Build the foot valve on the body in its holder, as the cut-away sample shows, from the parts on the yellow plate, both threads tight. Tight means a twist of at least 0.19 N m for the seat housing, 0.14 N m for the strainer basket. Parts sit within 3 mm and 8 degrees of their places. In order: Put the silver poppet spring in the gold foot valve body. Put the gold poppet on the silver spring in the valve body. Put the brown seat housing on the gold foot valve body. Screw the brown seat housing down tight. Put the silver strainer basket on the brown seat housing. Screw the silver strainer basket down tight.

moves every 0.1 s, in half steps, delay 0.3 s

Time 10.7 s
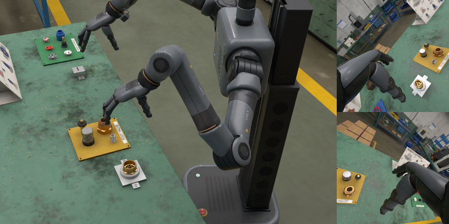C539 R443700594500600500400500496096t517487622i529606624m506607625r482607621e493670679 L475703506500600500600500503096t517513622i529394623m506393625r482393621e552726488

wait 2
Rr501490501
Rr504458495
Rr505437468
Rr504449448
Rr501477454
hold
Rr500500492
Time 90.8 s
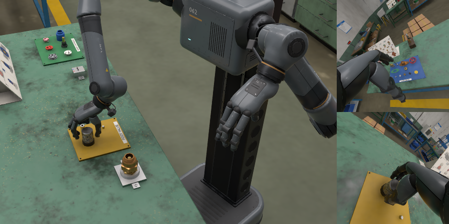C539 R433762547500600499400500495053t517512624i527582625m506582625r487540567e441642598 L545666450500600500574500568096t517513622i529394623m506393625r482393621e615689487

Rt500504500i500495500m500495500
Rt500504500i500495500m500495500
Rt500505500i500495500m500495500
Rt500501500i500495500m500495500
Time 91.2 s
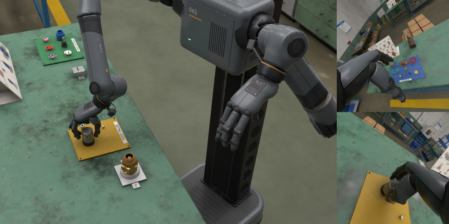C539 R433762547500600499400500495041t517517624i526575625m506575625r487540567e441642598 L545666450500600500574500568096t517513622i529394623m506393625r482393621e615689487

Rt500504499i500498499m500498499r500500499
Rt501513497i500495499m500495498r500500497
Rt502522495i499492498m500492497
Rt502523494i499490498m500490497r500500497
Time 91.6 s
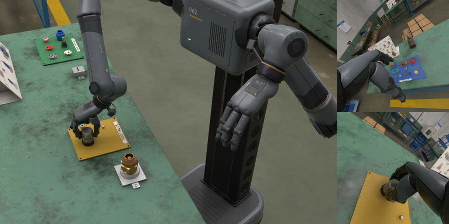C539 R433762547500600499400500495035t517519624i526571625m506571625r487540567e441642598 L545666450500600500574500568096t517513622i529394623m506393625r482393621e615689487

Rt502523494i499488497m500489496r500500497
Rr500500497
Rr500500497
Rr500500497
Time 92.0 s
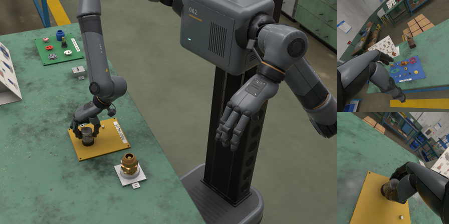C539 R433762547500600499400500495032t517522623i526571625m506571624r487540563e441642598 L545666450500600500574500568096t517513622i529394623m506393625r482393621e615689487

hold
R501494502r500501497
R501486502
R500472500
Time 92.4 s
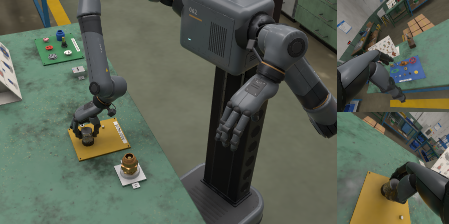C539 R433762547500600499400500495032t517522623i526571624m506571624r487540560e441642598 L545666450500600500574500568096t517513622i529394623m506393625r482393621e615689487

R502454499r500501499
R504438499
R504428499
R511434492
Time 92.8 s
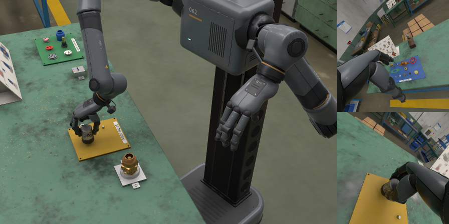C539 R433754547500600499400500495032t517522623i526571624m506571624r487542557e441638600 L545666450500600500574500568096t517513622i529394623m506393625r482393621e615689487

R522452482
R535470467
R548482453
R563490440e526504437
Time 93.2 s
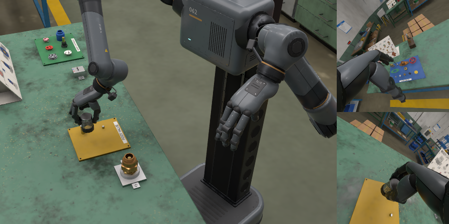C539 R436743545500600499400500495032t517522623i526571624m506571624r487542557e442630604 L545666450500600500574500568096t517513622i529394623m506393625r482393621e615689487

R577492430
R583490423
R580490423
R577490425
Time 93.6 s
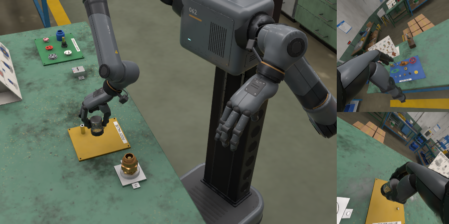C539 R448740533500600499400500495032t517522623i526571624m506571624r487542557e447630592 L545666450500600500574500568096t517513622i529394623m506393625r482393621e615689487

R576490431
R567496442
R550504457
R530510473
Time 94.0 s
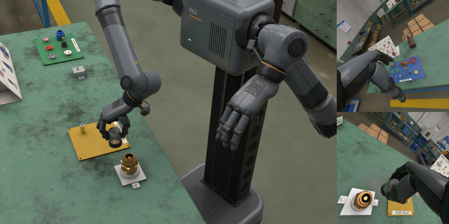C539 R465738517500600500400500495032t517522623i526571624m506571624r487542557e456634578 L545666450500600500573500568096t517513622i529394623m506393625r482393621e615689487

R513512488
R503512498
hold
hold
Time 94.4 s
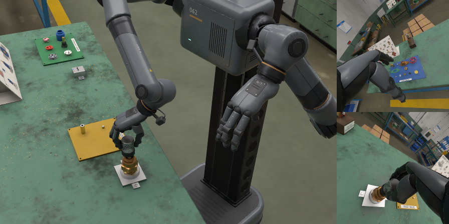C539 R473739510500600500400500495032t517522623i526571624m506571624r487542557e461638571 L545666449500600500573500568096t517513622i529394623m506393625r482393621e615689487

hold
R503504500
R503508500t501522494r500501499
R500510500
R500508500
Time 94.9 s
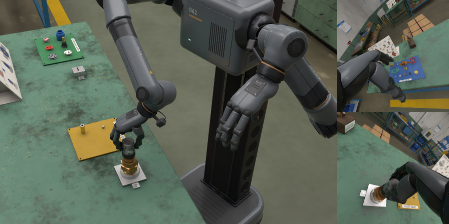C539 R473740510500600499400500495032t517522623i526571624m506571624r487542557e461639571 L545666450500600500574500568096t517513622i529394623m506393625r482393621e615689487

R501508502
R501508502
R500508500
R498508501
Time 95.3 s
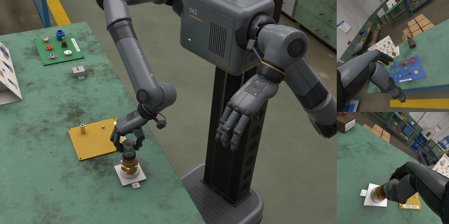C539 R473742510500600499400500495032t516522623i526570624m506571624r486543556e461640571 L545666450500600500574500568096t517513622i529394623m506393625r482393621e615689487

R498504501
hold
hold
Re514486492
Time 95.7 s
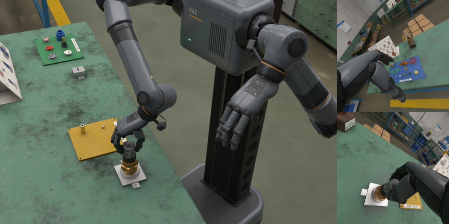C539 R473744510500600499400500495032t516522623i526570624m506571624r486543556e461641570 L545666450500600500574500568096t517513622i529394623m506393625r482393621e615689487

Re534464485
Re548456481
Re553456481
Re556460482
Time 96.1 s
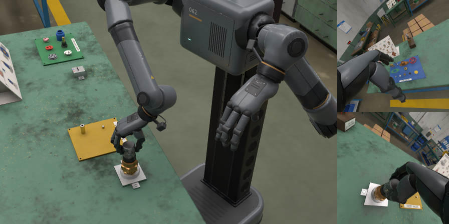C539 R473744510500600499400500495032t516522623i526570624m506570624r486543556e465637569 L545666450500600500573500568096t517513622i529394623m506393625r482393621e615689487

R500500500502506499500
R500498500502514499500
R498498501500532500500
R498498501500552500500
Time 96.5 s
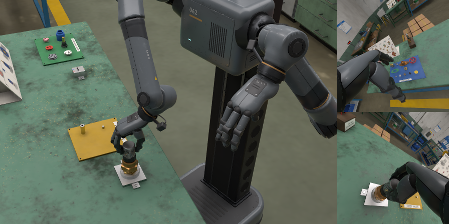C539 R473744510500600500400500498032t516522623i526570624m506571624r486543556e474630565 L545666450500600500573500568096t517513622i529394623m506393625r482393621e615689487

R500498500500574500500
R500498500500596500500
R498498501500608500500
R498498501500610500500t503522495
